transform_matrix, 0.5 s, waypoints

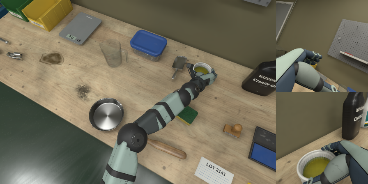R 552 -770 47, 78 -24 -57, -30 -95 -1, 81, tips 13 -7 104, 19 87 105, 3 86 106, -11 84 102. L 434 79 338, 28 -96 -10, -92 -24 -30, 81, tips 13 10 103, 18 -89 104, 3 -89 105, -11 -90 102. Camera 196 -383 732, 44 -9 -89, -28 -96 -4
right matrix: 0.544 -0.297 0.785 0.552 -0.181 -0.955 -0.235 -0.770 0.819 -0.014 -0.573 0.047; gripper: 0.081; thumb: 0.013 -0.007 0.104; index: 0.019 0.087 0.105; middle: 0.003 0.086 0.106; ring: -0.011 0.084 0.102
left matrix: -0.266 -0.923 0.279 0.434 -0.177 -0.238 -0.955 0.079 0.948 -0.303 -0.100 0.338; gripper: 0.081; thumb: 0.013 0.010 0.103; index: 0.018 -0.089 0.104; middle: 0.003 -0.089 0.105; ring: -0.011 -0.090 0.102

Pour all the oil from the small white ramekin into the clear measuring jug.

right matrix: 0.544 -0.297 0.785 0.554 -0.181 -0.955 -0.236 -0.770 0.819 -0.014 -0.573 0.069; gripper: 0.066; thumb: 0.010 0.013 0.105; index: 0.016 0.057 0.107; middle: 0.005 0.072 0.106; ring: -0.009 0.077 0.103
left matrix: -0.267 -0.922 0.279 0.433 -0.176 -0.238 -0.955 0.080 0.948 -0.304 -0.099 0.337
